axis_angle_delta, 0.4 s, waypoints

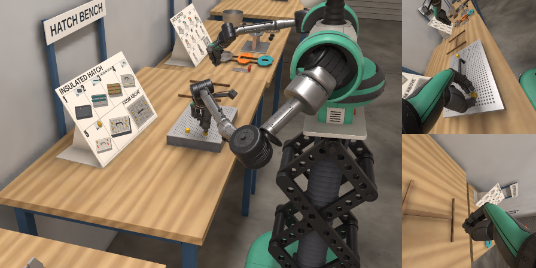R 490 -478 137, -14 -35 -93, 85 -53 7, 0, tips 15 48 122, 24 51 126, 5 46 123, -10 43 56, -22 42 51. L 411 27 75, -1 0 -100, -26 97 0, 14, tips 15 -32 124, 24 -61 125, 6 -61 125, -10 -40 66, -22 -39 60. Base. Camera 61 1415 831, 22 -85 -48, -96 -26 1

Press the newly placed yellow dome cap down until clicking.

right position: 0.0 0.0 0.0; gripper: 0.0; thumb: 0.3 2.4 -1.3; index: -0.4 -1.6 -0.7; middle: 0.0 -1.0 -0.6; ring: 0.0 0.0 0.0; little: 0.0 0.0 0.1
left position: 0.0 0.0 -0.7; gripper: 0.2; thumb: 0.0 -0.8 -0.2; index: 0.0 0.6 -0.1; middle: 0.0 0.6 -0.2; ring: 0.0 0.0 -0.1; little: 0.0 0.0 -0.1
base: 0.0 0.0 0.0
